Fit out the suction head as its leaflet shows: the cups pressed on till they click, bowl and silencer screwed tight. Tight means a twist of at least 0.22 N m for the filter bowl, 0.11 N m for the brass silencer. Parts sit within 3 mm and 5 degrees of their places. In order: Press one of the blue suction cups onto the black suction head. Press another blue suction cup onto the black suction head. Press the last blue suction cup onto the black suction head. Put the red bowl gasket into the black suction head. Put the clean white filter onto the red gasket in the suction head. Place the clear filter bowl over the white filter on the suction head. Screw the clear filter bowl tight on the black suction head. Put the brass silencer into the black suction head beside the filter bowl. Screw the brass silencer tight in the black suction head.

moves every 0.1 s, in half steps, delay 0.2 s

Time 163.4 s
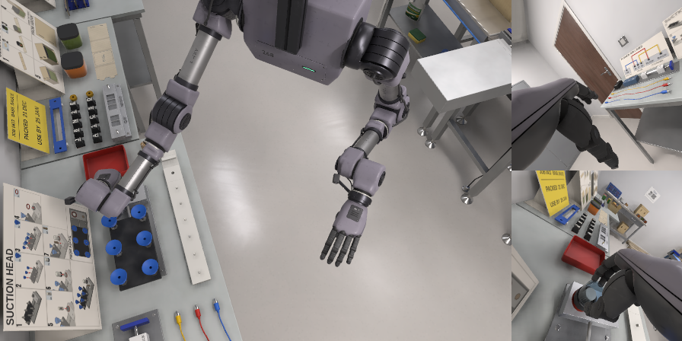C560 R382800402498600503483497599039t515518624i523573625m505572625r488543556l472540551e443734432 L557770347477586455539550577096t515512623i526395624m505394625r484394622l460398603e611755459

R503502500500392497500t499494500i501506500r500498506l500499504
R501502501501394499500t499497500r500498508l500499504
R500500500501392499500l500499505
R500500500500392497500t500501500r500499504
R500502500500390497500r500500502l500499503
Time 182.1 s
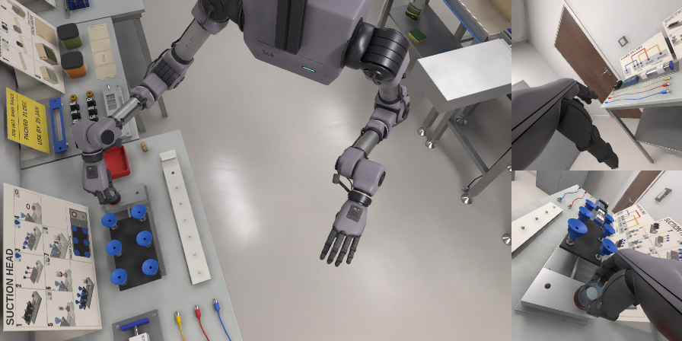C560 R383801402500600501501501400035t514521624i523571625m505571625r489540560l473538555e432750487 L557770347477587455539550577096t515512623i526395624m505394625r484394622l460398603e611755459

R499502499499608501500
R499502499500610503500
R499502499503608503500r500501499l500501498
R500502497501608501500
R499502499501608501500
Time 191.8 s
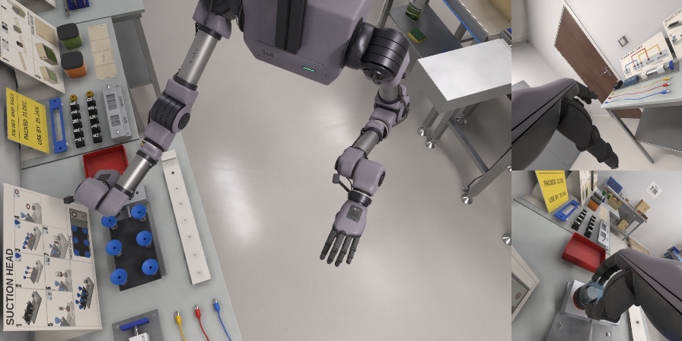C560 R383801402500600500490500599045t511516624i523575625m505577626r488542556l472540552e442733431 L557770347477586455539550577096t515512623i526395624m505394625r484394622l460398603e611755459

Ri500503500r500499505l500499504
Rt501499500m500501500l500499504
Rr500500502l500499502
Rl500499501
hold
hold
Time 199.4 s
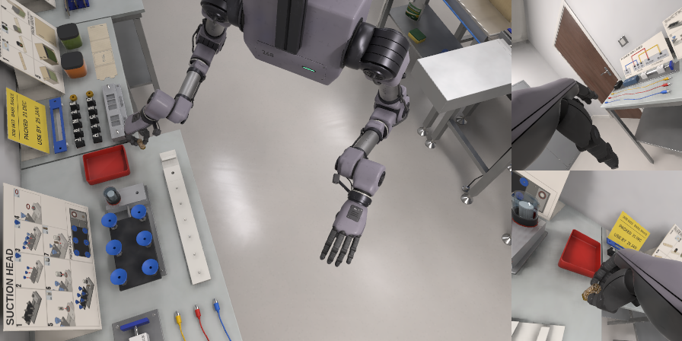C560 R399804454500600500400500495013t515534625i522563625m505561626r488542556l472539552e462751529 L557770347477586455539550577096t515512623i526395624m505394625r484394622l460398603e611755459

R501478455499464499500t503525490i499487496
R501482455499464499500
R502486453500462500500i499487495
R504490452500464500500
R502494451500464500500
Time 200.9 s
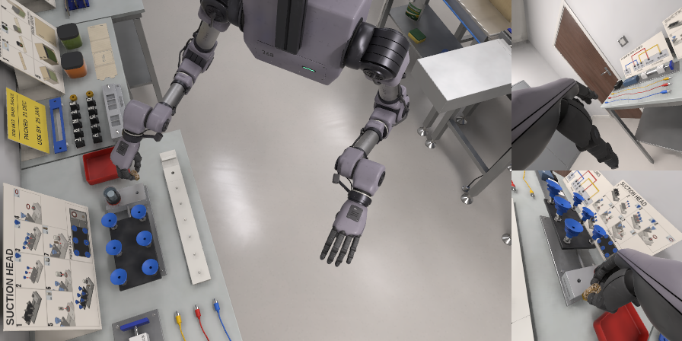C560 R401798418500600500449500414012t515534624i522563625m505560625r488543555l472540551e452756510 L557770347477586455539550577096t515512623i526395624m505394625r484394622l460398603e611755459

R502506470499476501500
R502504479499484501500
hold
hold
hold
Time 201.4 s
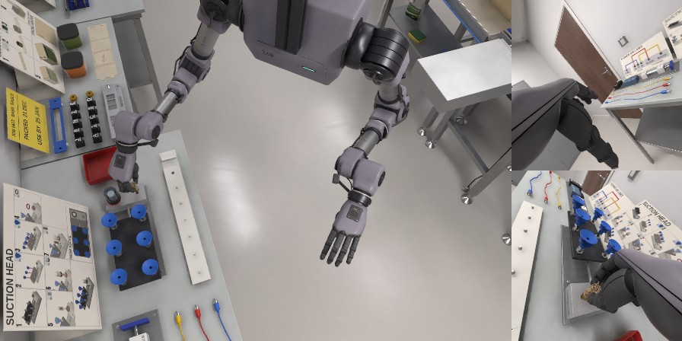C560 R402800408500600499471499404012t515534624i522563625m505560625r488543555l472540551e450757501 L557770347477586455539550577096t515512623i526395624m505394625r484394622l460398603e611755459

hold
hold
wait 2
R500504503496500501500
R500510506493500504500
R500514506491500503500
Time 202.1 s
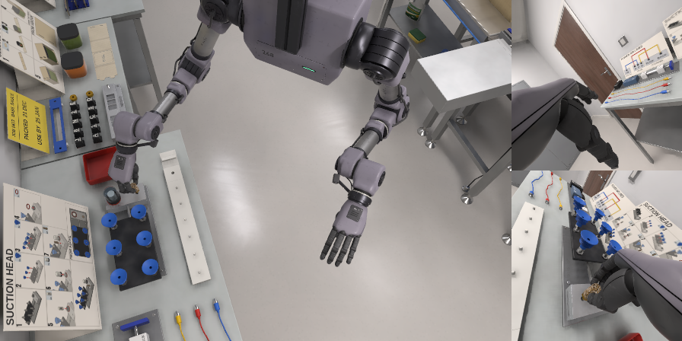C560 R402800408500600499471499404012t515534624i522563625m505560625r488543555l472540551e450757501 L557770347477586455539550577096t515512623i526395624m505394625r484394622l460398603e611755459

R500514503493500501500
R499514501
R500512500
hold
R501504501
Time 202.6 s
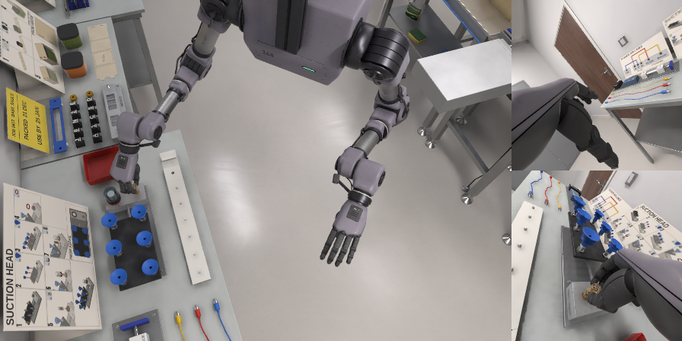C560 R401804409498600494471493404012t515534624i522563625m505560625r488543555l472540551e451757504 L557770347477586455539550577096t515512623i526395624m505394625r484394622l460398603e611755459

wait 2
R501504501500526500500
R503504500500556500500
R501504499500582500500
R501504499503596500500
R501504499503604500500
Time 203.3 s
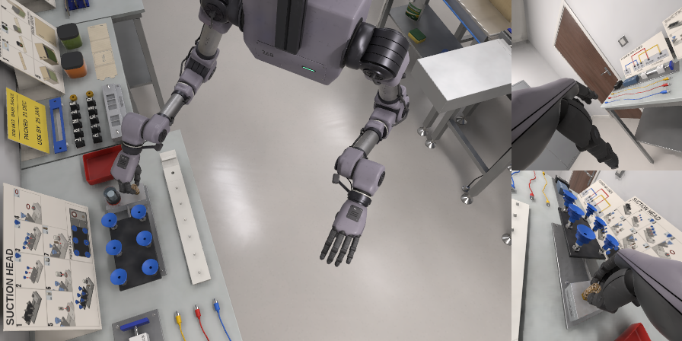C560 R401804409497600494454493411012t515534624i522563625m505560625r488543555l472540551e457760502 L557770347477586455539550577096t515512623i526395624m505394625r484394622l460398603e611755459

R500504497501604501500
R500504497501606501500
R500504497501604501500
R497504497501606501500
R497504497503606500500
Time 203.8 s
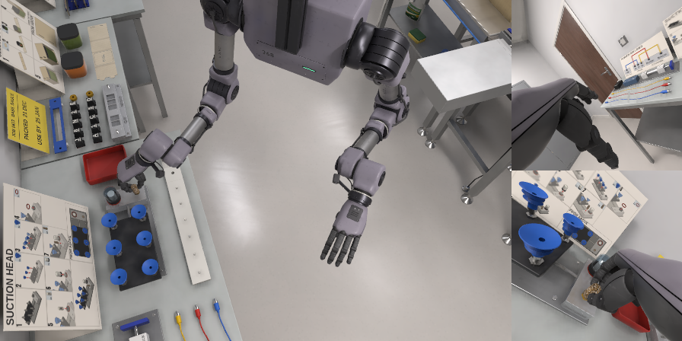C560 R402804408494600498403494478012t515534624i522562625m505559625r488543555l472540551e475764481 L557770347478586455539550577096t515512623i526395624m505394625r484394622l460398603e611755459

R496504498503606500500
R496504498503604500500
R496504501501592501500
R496504501501576501500
R497504503503544500500
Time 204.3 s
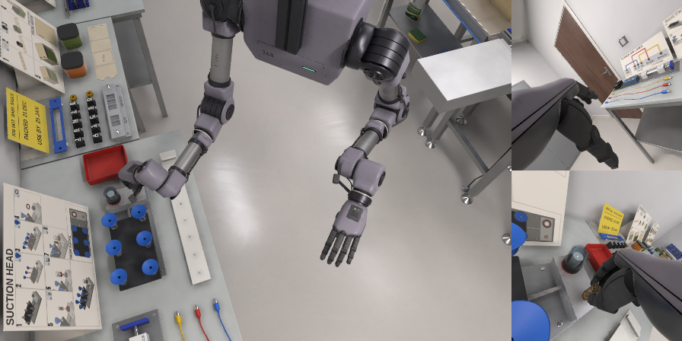C560 R402804408496600504423494564012t514534624i522562624m505559625r488543555l472540551e470759457 L557770347477586455539550577096t515512623i526395624m505394625r484394622l460398603e611755459

hold
R497504503
hold
R497502503
R497500503
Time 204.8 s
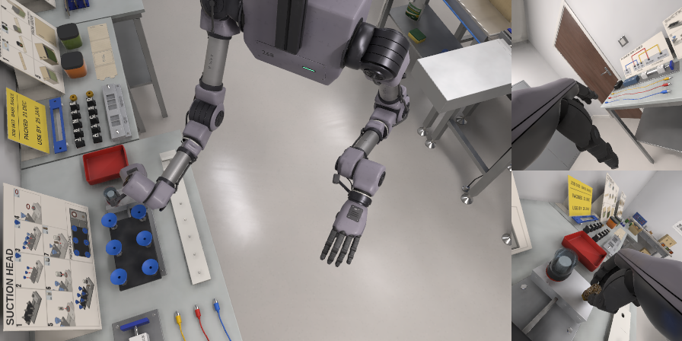C560 R401804408497600506450493587012t514534624i522562624m505559625r488543555l472540551e464754448 L557770347477586455539550577096t515512623i526395624m505394625r484394622l460398603e611755459

R497496503
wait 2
R497498503500502500500t504520493i499491497m500492496
Rt501507498i500497499m500497499
Rt500499500i500501500m500501500
R497498503501496501500
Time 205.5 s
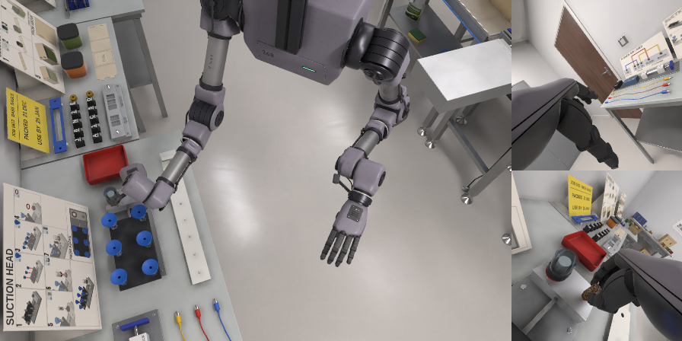C560 R401804408498600506451494587012t514533625i522562625m505559625r488543555l472540551e464754448 L557770347477586455539550577096t515512623i526395624m505394625r484394622l460398603e611755459

R497498500501472499500i500501500m500501500
R499500501500444497500t500501500i500501500m500501500
R499500501500418494500t500499499i500503500m500503499
R501500501500400494500t500495499i500505500m500507499r500499503l500499502
R501500501500392494500t501496499m500505500r500499505l501498505
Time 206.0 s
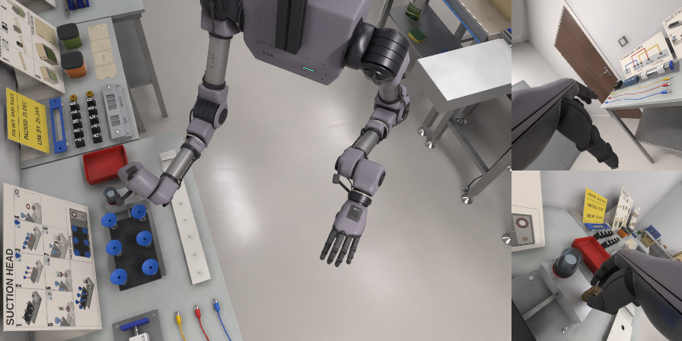C560 R401803408498600505429494571018t514530625i522563625m505561625r488543555l472540551e467756452 L557770347477586455539550577096t515512623i526395624m505394625r484394622l460398603e611755459

R501502501500390494500i500502501r500499505l501498506
R499502501499390496500t501500500r500499506l500499505
R499500501499392496500i500499500r500499505l500500504
R500500500499392496500i500499500r500499504
R500500500499392496500
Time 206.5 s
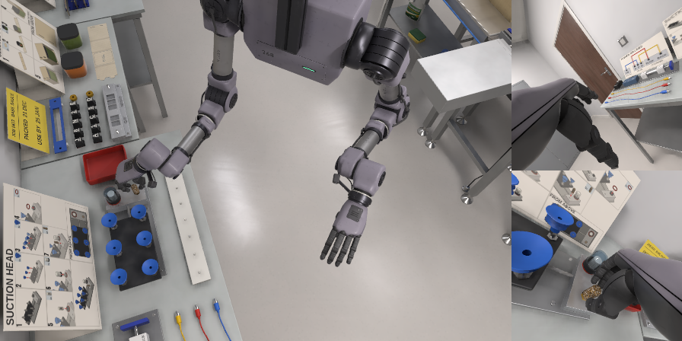C560 R401804408498600505401499483027t515526624i522568625m505567625r489541563l473538557e474763474 L557770347477587455539550577096t515512623i526395624m505394625r484394622l460398603e611755459

R500500500497388494500
R500498500497390494500
R500498500497388494500r500500501
R501498501499390493500
R500500500499390493500
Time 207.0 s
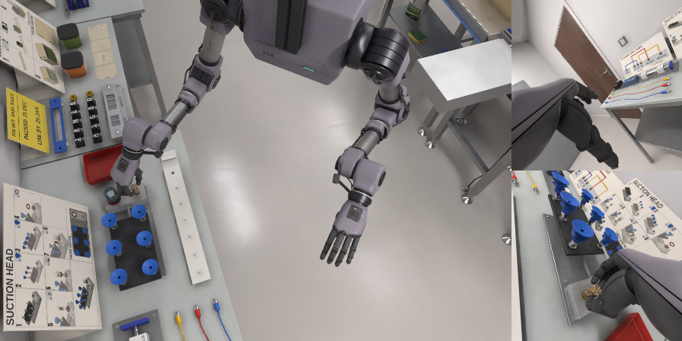C560 R401804408498600504458502409026t515526624i522567625m505567625r489540565l473538559e459761495 L557770347477587455539550577096t515512623i526395624m505394625r484394622l460398603e612755459

R500498500499388493500
R499498501497390494500
R499498501499390496500
R499498501499390496500
R501498499500392494500
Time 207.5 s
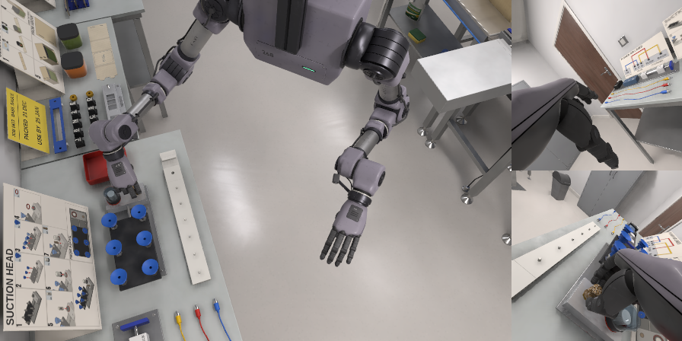C560 R401804408498600501552502414026t515526624i522567625m505567625r489540566l473538559e436752493 L557770347477586455539550577096t515512623i526395624m505394625r484394622l460398603e611755459

R501498499500406494500
R503498500500424497500
R501498501501454499500
R501498501501482499500
hold
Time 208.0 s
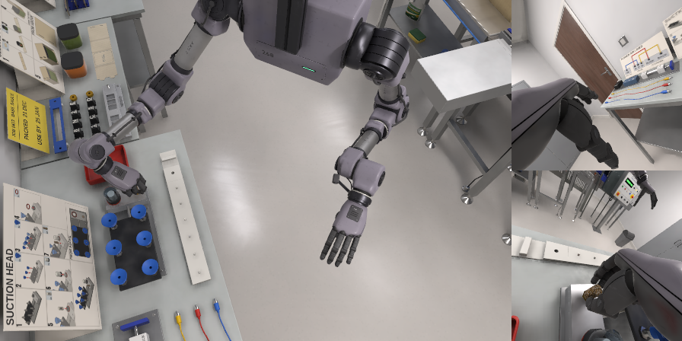C560 R401804408500600499598500478026t515526624i522567625m505567625r489540566l473538559e432748469 L557770347477586455538550577096t515512623i526395624m505394625r484394622l460398603e611755459

hold
Rt500501500i500498500m500499500
Rt500504500i500495500m500495500
Ri500495500
R500500500501502501500t500504500i499495500m500495500
Rt500504500i499495500m500495500
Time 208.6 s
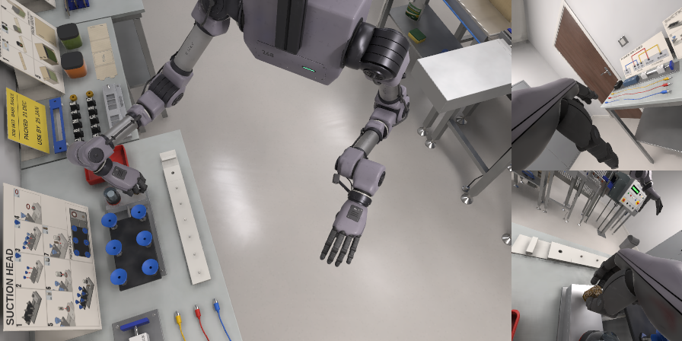C560 R401804409500600499598500482023t515528624i522565625m505565625r489540566l473538559e432747466 L557770347477586455539550577096t515512623i526395624m505394625r484394622l460398603e611755459

R500500500500502500500t500499500i499494500m500495500
Rt500503499i500497499m500498499
Rt501514496i500494497m500495497r500500498l500500498
Rt502524492i499490496m500491495r500500497
R499500499500506500500t503525491i499488496m500489495l500500497
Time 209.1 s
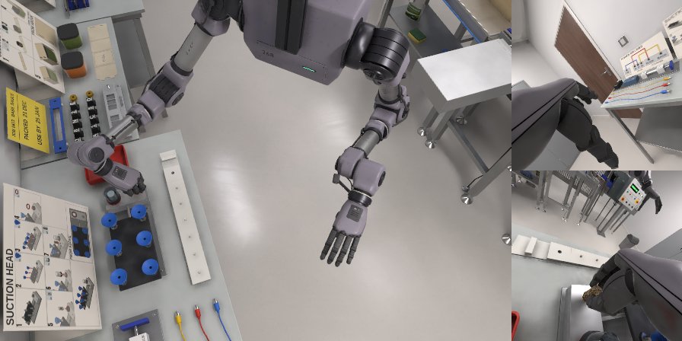C560 R402804409500600500598500481016t515529624i522559626m505560626r489540566l473538559e432747466 L557770347477586455539550577096t515512623i526395624m505394625r484394622l460398603e611755459

R500500500500528500500t503524491i499487496m500488495r500500497
R500500500500554500500t503524491i499487495r500500497l500500498
R499500499500580500500t502521493i499489496m500489496l500500498
R499500499500598500500t503523491i499488495m500488494r500500497l500500498
R499500499500606500500t503524491i499487495l500501498
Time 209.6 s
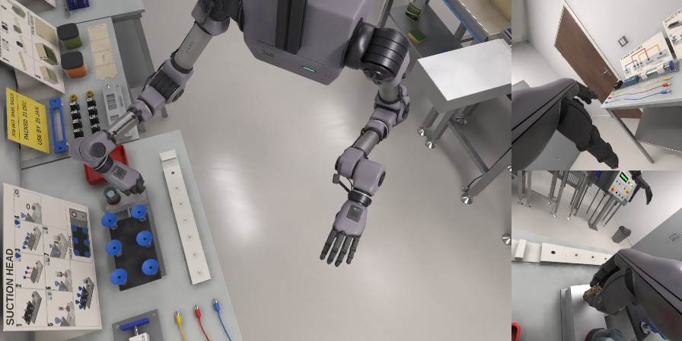C560 R401804409500600500593500462012t515532624i522559626m505560625r489541562l473538556e432748473 L557770347477586455539550577096t515512623i526395624m505394625r484394622l460398603e611755459

R499502499499608501500r500501497l500501498
R499502499499612501500r500501497l500501498
R497500500499610501500
R497500500499608501500
R497502500500610503500r500501499l500501499
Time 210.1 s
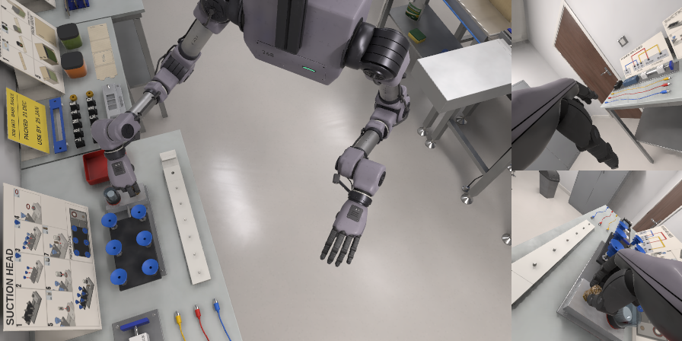C560 R402804408500600501525501403012t515532624i522559625m505560625r488541557l473539553e438753497 L557770347477587455539550577096t515512623i526395624m505394625r484394622l460398603e612755459

R496502501500610503500
R496502501500610503500
R496502501501610501500
R497502503501612501500
R497502503504610502500
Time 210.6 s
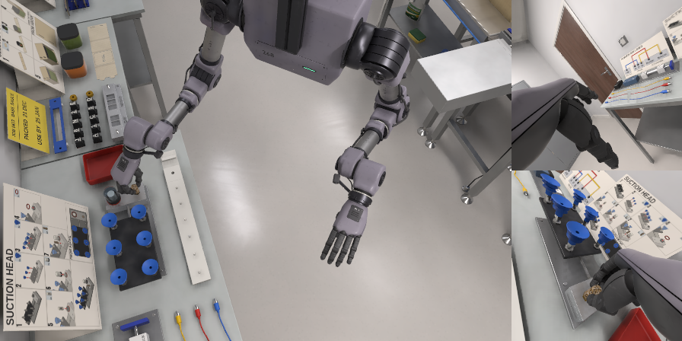C560 R402804408501600499435500424012t516532624i522559625m505560625r488542556l472540551e461762494 L557770347477586455539550577096t515512623i526395624m505394625r484394622l460398603e611755459

R497502503504608502500
R497502503503610500500
R498502504501608501500
R498502504503610500500
R498502504503606500500
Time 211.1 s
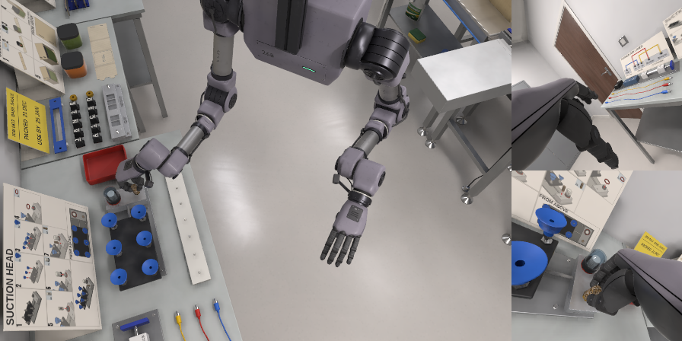C560 R401804408501600499401501512012t516532624i521559625m505559625r488542556l472540551e473763472 L557770347478586455539550577096t515512623i526395624m505394625r484394622l460398603e611755459

R501502504503594500500
R501500504503576500500
R501500504501544499500t501524490m500489495r500501500
hold
hold
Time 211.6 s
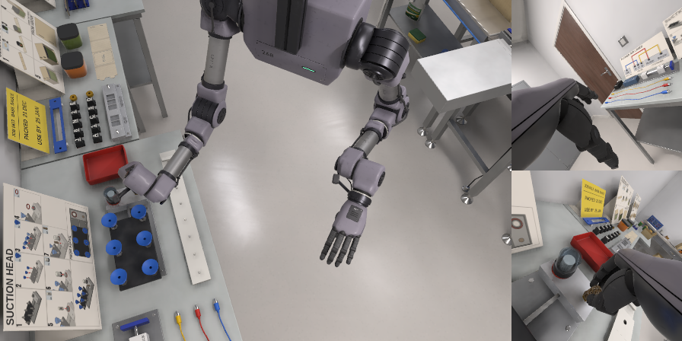C560 R401804408500600500444500583012t516532624i521559625m505559625r488542556l472540551e465756452 L557770347477586455538550577096t515512623i526395624m505394625r484394622l460398603e611755459

hold
R501502504500500500500t501519494i499490497m500492497
Rt500506498i500497499m500497499
Rt500499500i500501500m500501500
R501502501499494499500
R501502501499470499500i500501500m500501500
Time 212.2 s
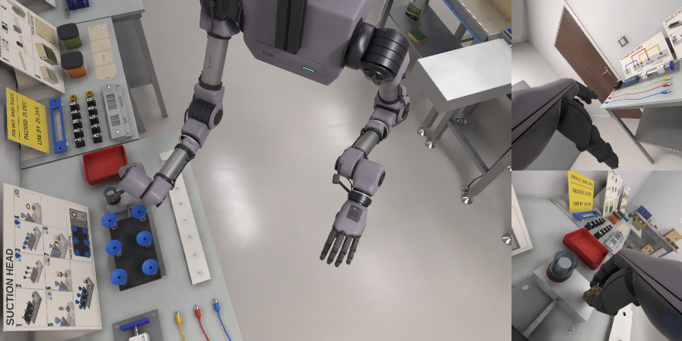C560 R401804408499600500452499588013t515531624i521559625m505559625r488543556l472540551e463755450 L557770347477586455539550577096t515512623i526395624m505394625r484394622l460398603e611755459

R501502501500442500500t500501500i500501500m500501500
R503502500500416500500t500498500i500503500m500503500
R501500499500396500500t499497500i501507500m500505500r500499503l500499502
R500500500500388500500t499496500i501507500r500497506l500498505
R499498499499388501500t499499500i500504500m500503500r500497507l501498506
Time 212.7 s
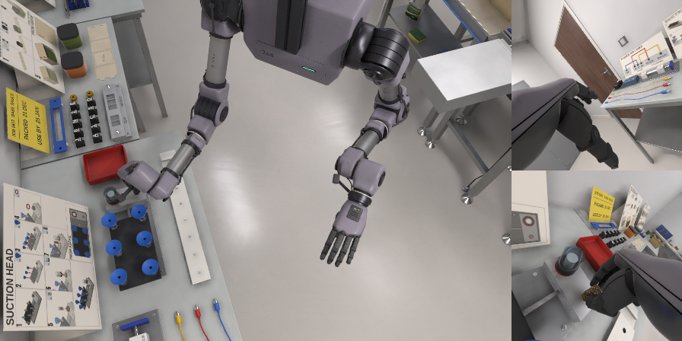C560 R401804408501600500425500566018t516528624i522562626m505562625r488543556l472540551e468759457 L557770347477586455539550577096t515512623i526395624m505394625r484394622l460398603e611755459

R499498499497390500500r500498506l500499505
R499496499497388500500i500499500r500500504l500500503
R500496500497386500500t500501500l500500502
R500496497496388501500r500500502
R500496497496388501500
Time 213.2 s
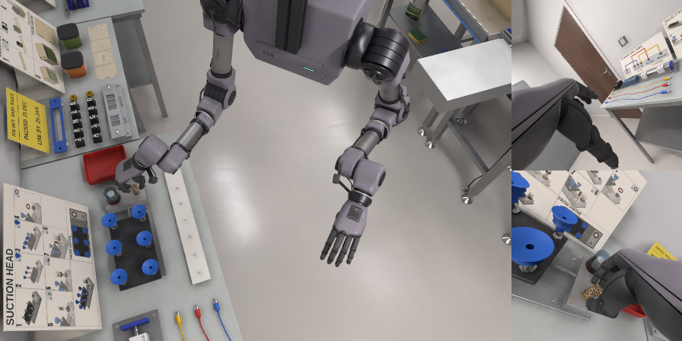C560 R401805408501600502403502475026t515526624i522568625m505566625r489540564l473538558e472764480 L557770347477587455539550577096t515512623i526395624m505394625r484394622l460398603e612755459

R500496497497390500500
R501496499496388498500
R501494499496388498500
R500494500497390497500
R500494497497390497500
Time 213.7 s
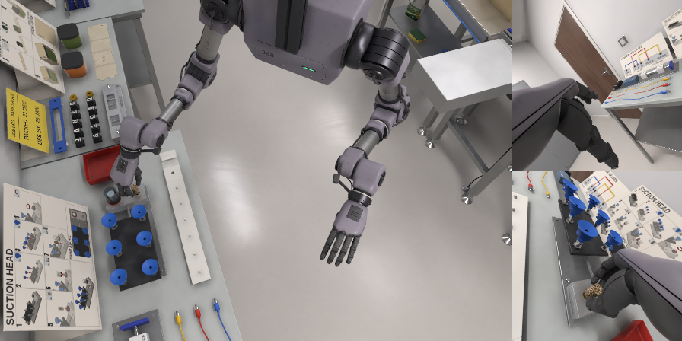C560 R401805408500600502467502405025t515527624i522567625m505566625r489540566l473538559e452759498 L557770347477587455539550577096t515512623i526395624m505394625r484394622l460398603e612755459

R499494496497388497500
R500496497496390498500
R500496497499388499500
R500496497499390499500
R502496496499404499500
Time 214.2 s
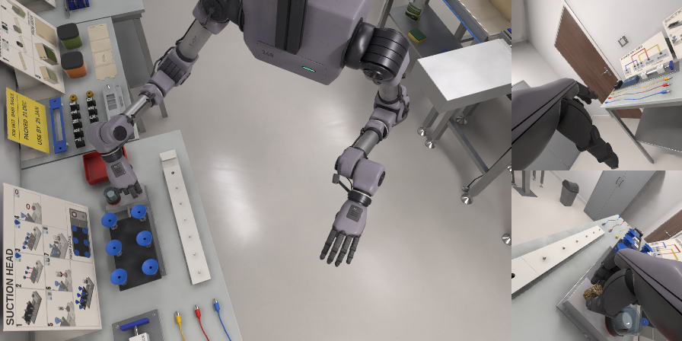C560 R401805409499600501559501419025t515527624i522567625m505566625r489540566l473538559e434751489 L557770347477586455539550577096t515512623i526395624m505394625r484394622l460398603e611755459

R501496499499424499500
R501498499500454500500
R500498497500480500500
hold
hold
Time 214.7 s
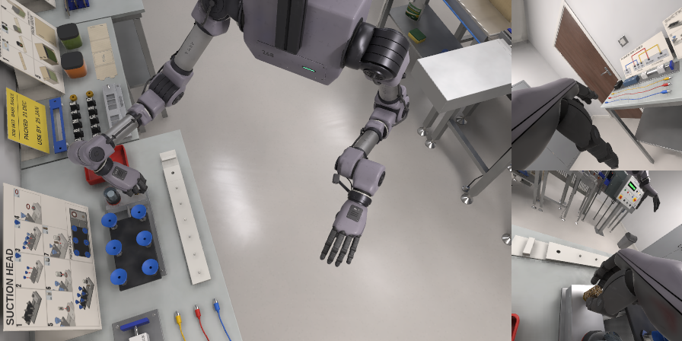C560 R402804409500600500598500480025t515527624i522567625m505566625r489540566l473538559e432747466 L557770347477586455538550577096t515512623i526395624m505394625r484394622l460398603e611755459

hold
hold
R499500499
hold
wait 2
Rt500502500i500498500m500499500
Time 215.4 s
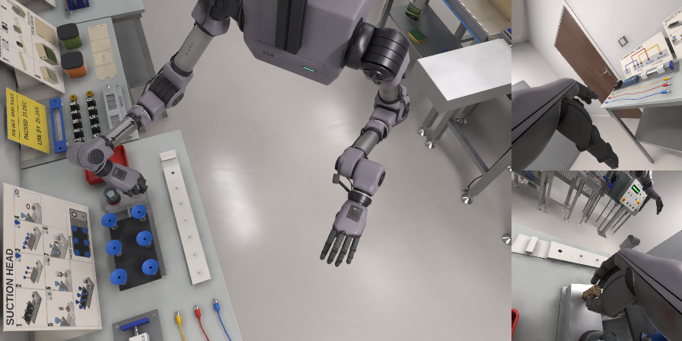C560 R401804408500600500598500482025t515527624i522567625m505566625r489540566l473538559e432747465 L557770347477586455539550577096t515512623i526395624m505394625r484394622l460398603e611755459

Rt500505500i499495500m500496500
R500500500500502500500i499495500
Rt500504500i499494500m500496501
Rt500499500i499494500m500496501
Ri500499500m500495500
R500500500500502500500i500500499m500494499
Rt500502499i500496499m500499499
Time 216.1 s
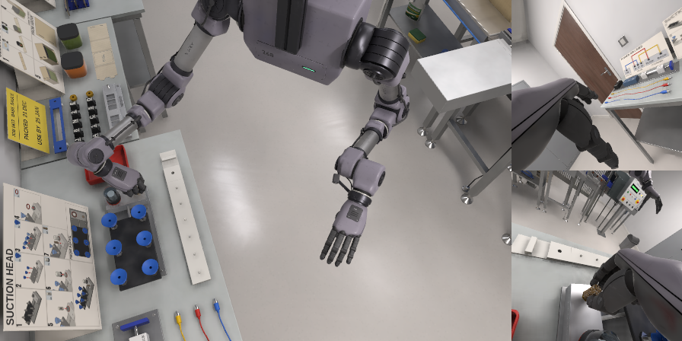C560 R401804408500600500598500481017t515530625i522561626m505561626r489540566l473538559e432747465 L557770347477586455539550577096t515512623i526395624m505394625r484394622l460398603e611755459

Rt501512497i499491498m500496498r500500499l500500499
R499500499500506500500t502520494i499488496m500492496r500500497l500500497
R499500499500526500500
R499500499500552500500i499489496m500492496r500500497l500500498
R499500499500580500500t503520494i499487496m500491496r500500497l500500498
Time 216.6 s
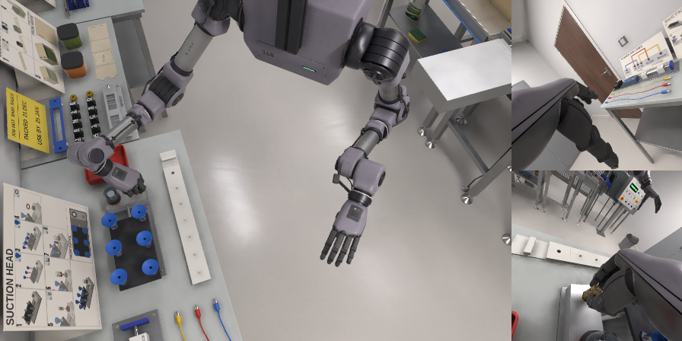C560 R402804408500600500598500479014t515530624i522559626m505559625r489540565l473538558e432747466 L557770347477586455539550577096t515512623i526395624m505394625r484394622l460398603e611755459

R499500499500600500500t503523492i499486495m500490495r500500497l500500498
R500500500499608501500t503525491i499485495m500489495r500500497l500500498
R500500500499610501500i499484494r500501497l500501498
R500502500499610501500l500501498
R499502499499608501500i499485494r500501498l500501498
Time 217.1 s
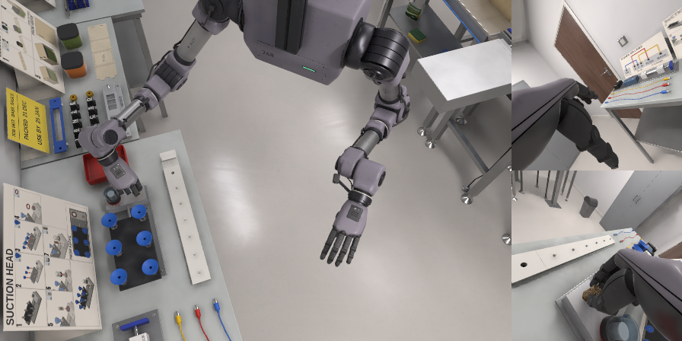C560 R401804408500600501561501421013t515531624i522559626m505558625r489540560l473538554e433751488 L557770347477587455539550577096t515512623i526395624m505394625r484394622l460398603e612755459

R499502499499610501500
R500502500499612501500r500501498l500501499
R500502500499610501500
R500502500501612501500
R500502500501610501500
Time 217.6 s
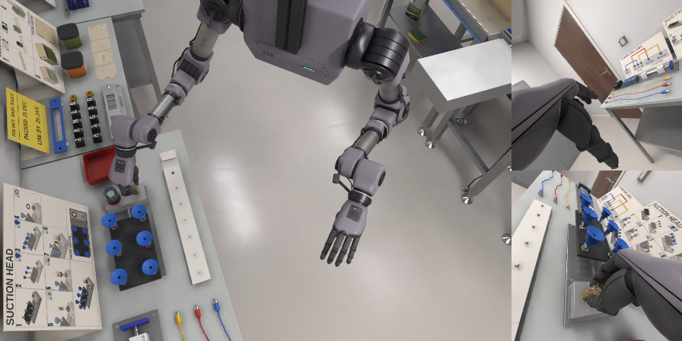C560 R401804408501600500469501405012t514531624i521559626m505558625r488542557l472539552e451758499 L557770347477587455539550577096t515512623i526395624m505394625r484394622l460398603e611755459

R500502500501610501500
R500502500501610501500
R500502500504610502500
R500502500503610500500
R500502500503610500500
